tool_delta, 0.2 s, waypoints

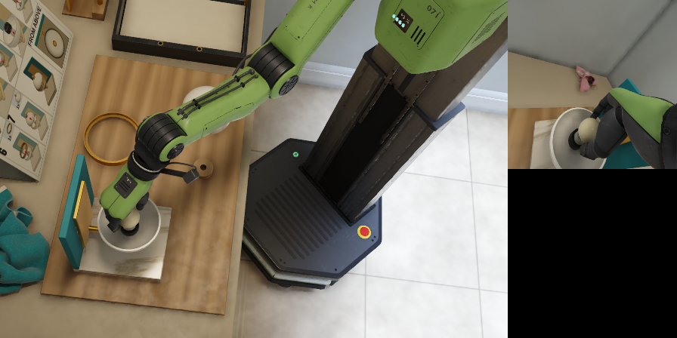R -79 1175 408, 0 100 0, -69 0 -72, 31, tips 14 14 125, 17 75 126, 7 45 69, -10 42 62. Base. Camera 1357, 14 90 41, 99 -15 0

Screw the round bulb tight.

R499500501500500500493t482506500i518494500m500500499r500500499 B500500500
